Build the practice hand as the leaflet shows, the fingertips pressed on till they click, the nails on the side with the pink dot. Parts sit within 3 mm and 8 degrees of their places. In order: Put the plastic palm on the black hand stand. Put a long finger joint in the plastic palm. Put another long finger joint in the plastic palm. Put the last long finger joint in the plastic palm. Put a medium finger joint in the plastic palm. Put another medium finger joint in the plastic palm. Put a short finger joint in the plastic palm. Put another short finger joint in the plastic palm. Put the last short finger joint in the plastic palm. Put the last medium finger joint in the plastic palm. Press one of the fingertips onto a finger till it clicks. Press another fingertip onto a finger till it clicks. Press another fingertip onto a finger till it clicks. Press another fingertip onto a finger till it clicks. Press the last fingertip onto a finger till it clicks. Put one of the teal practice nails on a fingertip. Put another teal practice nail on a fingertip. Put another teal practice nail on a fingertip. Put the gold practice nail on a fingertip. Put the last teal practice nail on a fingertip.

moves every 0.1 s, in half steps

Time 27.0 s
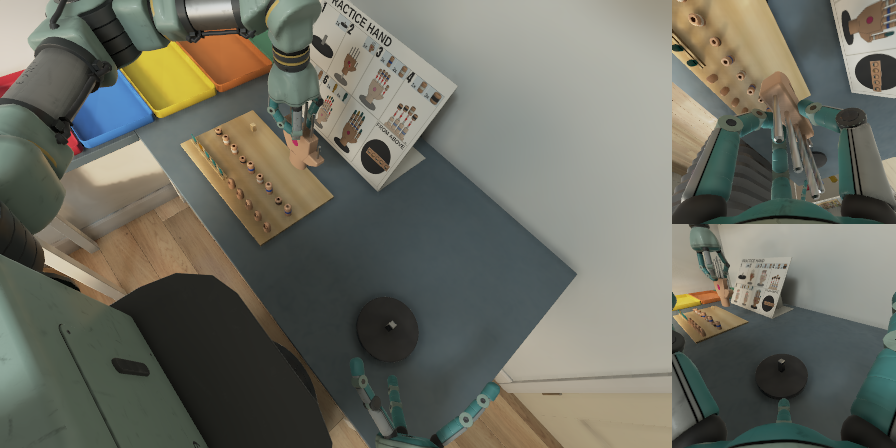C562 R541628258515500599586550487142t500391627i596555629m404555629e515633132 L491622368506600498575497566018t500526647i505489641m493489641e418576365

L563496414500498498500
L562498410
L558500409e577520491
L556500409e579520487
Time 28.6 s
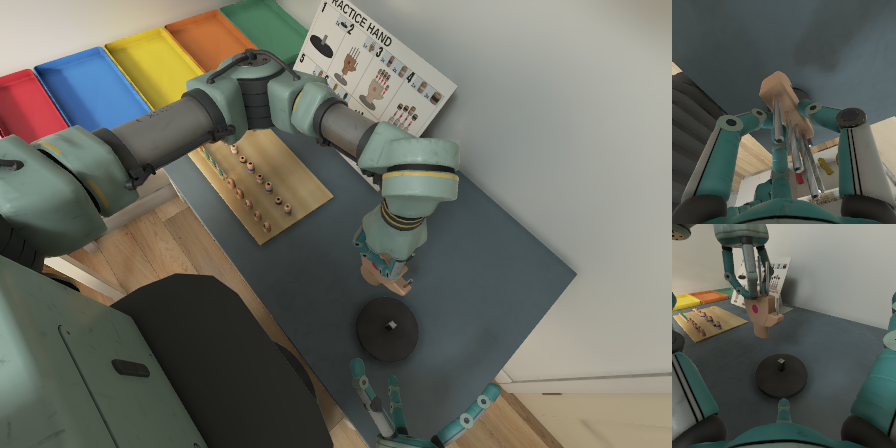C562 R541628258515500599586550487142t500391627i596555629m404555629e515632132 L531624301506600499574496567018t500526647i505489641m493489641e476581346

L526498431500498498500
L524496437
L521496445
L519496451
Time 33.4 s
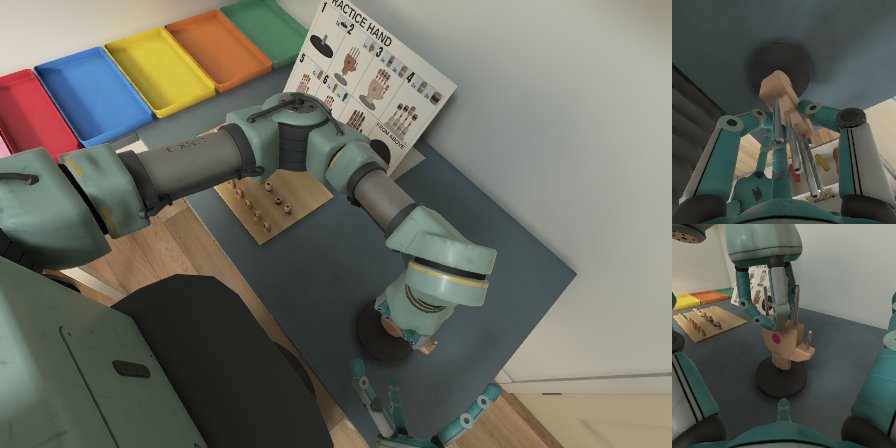C562 R541628258515500599586550487142t500391627i596555629m404555629e515632132 L541631279511599499573493568018t500526647i505489641m493489641e490584332

L496506500e498500502
L496506500e498494504
L496504500e500494504
L496506500e498500504
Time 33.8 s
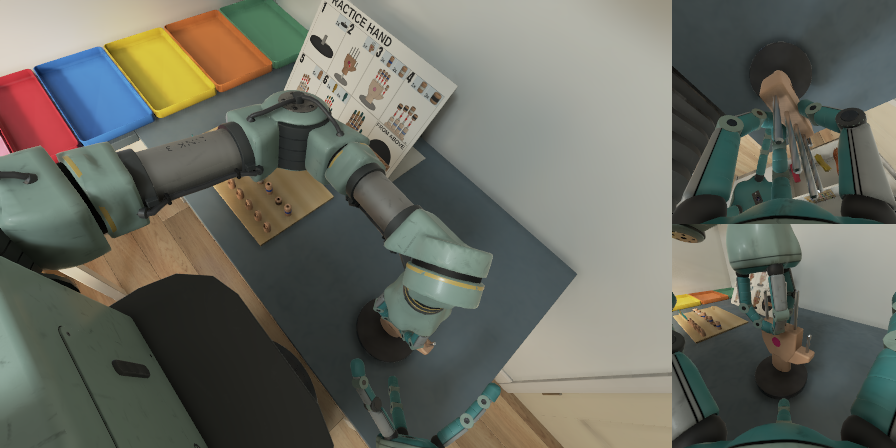C562 R541628258515500599586550487142t500391627i596555629m404555629e515632132 L541633279511599499573493568018t500526647i505489641m493489641e490584333

L496506502
L498504502
L498508502
L498506500
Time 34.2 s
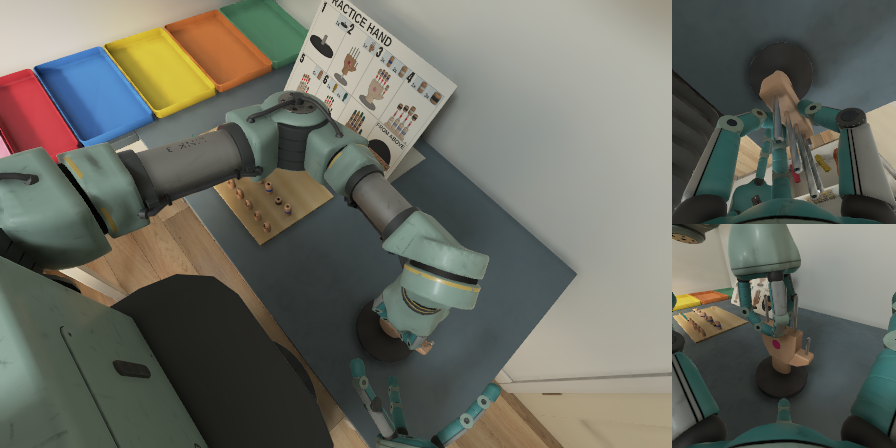C562 R541628258515500599586550487142t500391627i596555629m404555629e514633132 L541635279511599499573493568018t500526647i505489641m493489641e490585333

L498506498
L496504498
L496506498
L496506500
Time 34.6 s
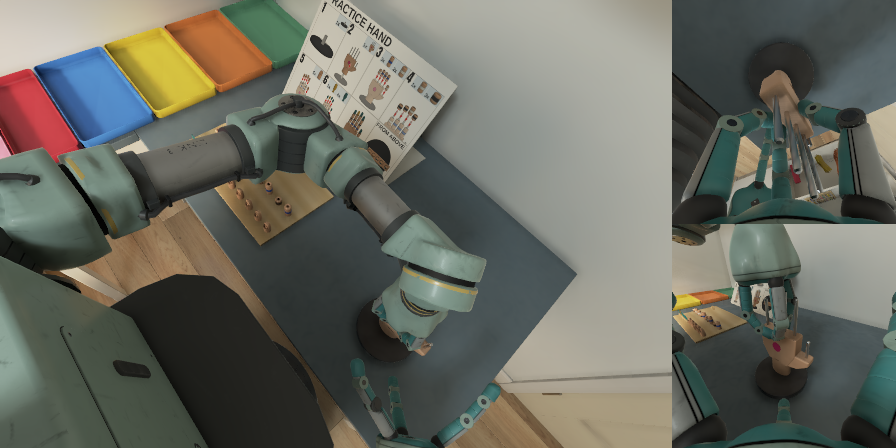C562 R541628258515500599586550487142t500391627i596555629m404555629e514633132 L541636278511599499573493568018t500526647i505489641m493489641e490586332

L496508500
L498508500i489514490m510513492
L498496500
hold
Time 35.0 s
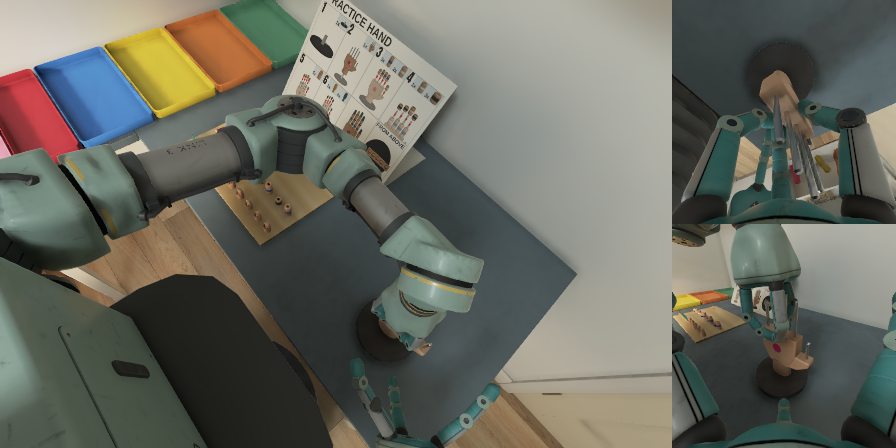C562 R541628258515500599586550487142t500391627i596555629m404555629e515633132 L541637279511599499573493568018t500526647i505489641m493489641e490586332

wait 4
L496498500
L496500500
L496502500
hold
hold
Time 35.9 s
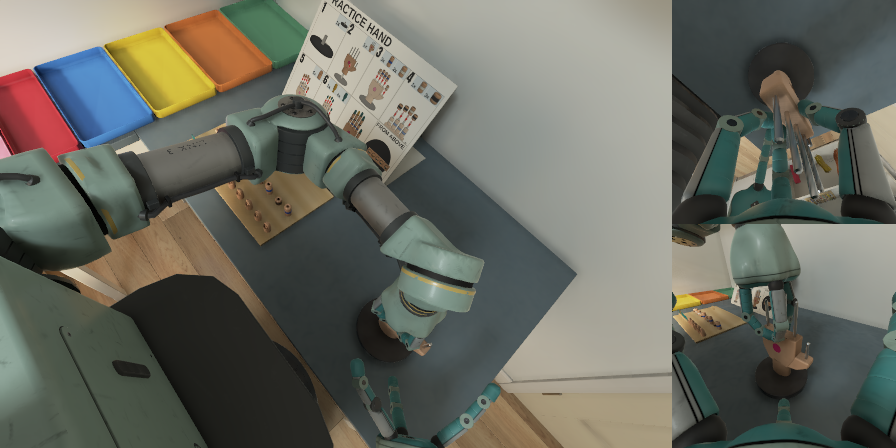C562 R541628258515500599586550487142t500391627i596555629m404555629e515633132 L541637279511599499573493568018t500526647i505489641m493489641e490586333

L498504500
hold
hold
L498496500
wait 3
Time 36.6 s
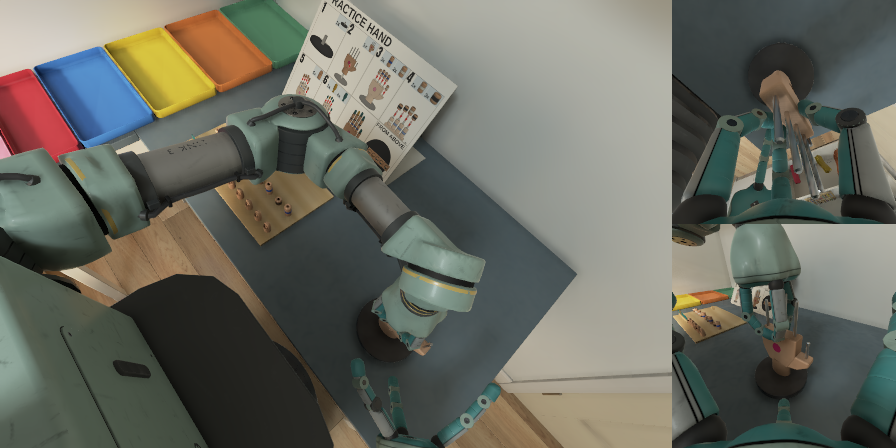C562 R541628258515500599586550487142t500391627i596555629m404555629e515633132 L541637279511599499573493568018t500526647i505489641m493489641e490586332

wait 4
Lt500480491i491512492m509509493
Lt500491497i496505497m504505497
Lt500501500i501500500m499500500
Lt500502500i501499500m498499500
Lt500503500i502499500m497499500
Lt500503499i503498500m497498500
